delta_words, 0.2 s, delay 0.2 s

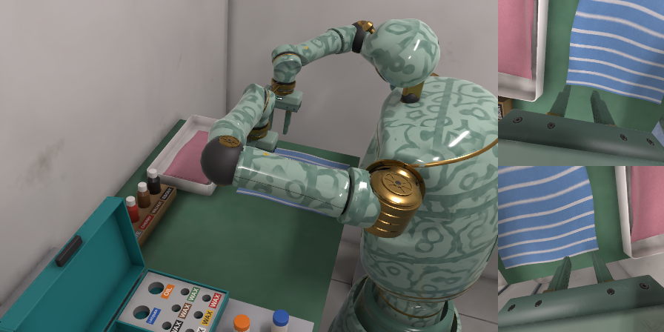R 121 785 1256, -4 100 -7, -94 -1 33, 38. L 45 787 1050, 0 100 7, 94 2 -33, 38. Base. Camera 869, 3 60 80, 100 -5 0

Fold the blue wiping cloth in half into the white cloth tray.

R right 84 down 19 near 25 cw 1 tipright 1 L right 82 down 20 near 26 cw 1 tipright 1 B500500500
